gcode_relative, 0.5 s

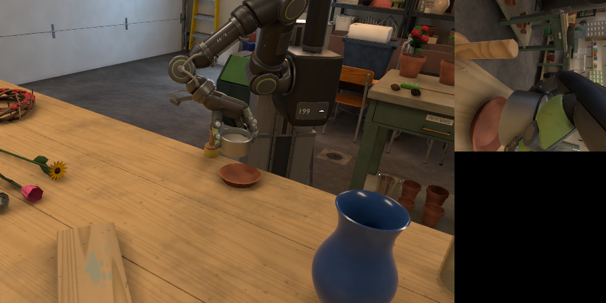R 289 -286 90, 60 15 -78, -24 97 0, 71, tips 16 0 113, 26 86 113, 7 87 115, -12 85 111, -28 83 97. Camera 1111 -537 471, -87 24 -44, 23 97 7

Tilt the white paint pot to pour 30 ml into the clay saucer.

G91 G1 X-1.6 Y-0.2 Z-14.7 A-3.5 B14.5 C-0.4 S56.0
M100 (thumb) -0.3 1.0 -0.5
M100 (ring) -0.1 -1.0 -0.1
M100 (little) 0.0 -1.0 0.0
